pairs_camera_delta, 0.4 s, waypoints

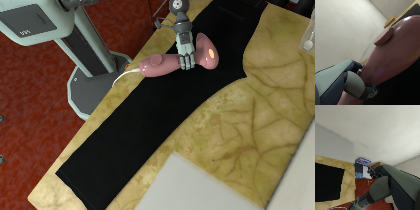R -357 77 531, 13 33 94, 18 92 -35, 81, tips 13 -10 103, 18 89 104, 3 90 105, -11 90 102. L 99 -150 862, 17 62 76, -8 -76 64, 25, tips 12 -15 103, 19 -53 105, 4 -52 105, -11 -54 102. Camera 856, -13 -33 -93

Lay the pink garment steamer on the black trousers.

R: position x=+0 y=+0 z=+0 rotation rx=-0.1 ry=+0.1 rz=+0.0 | L: position x=+60 y=-56 z=+32 rotation rx=-1.4 ry=-4.7 rz=-13.9 grip=-15 thumb thumb_x=+3 thumb_y=-31 thumb_z=-9 index index_x=-2 index_y=+19 index_z=-8 middle middle_x=+0 middle_y=+10 middle_z=-5 ring ring_x=+1 ring_y=+8 ring_z=-3
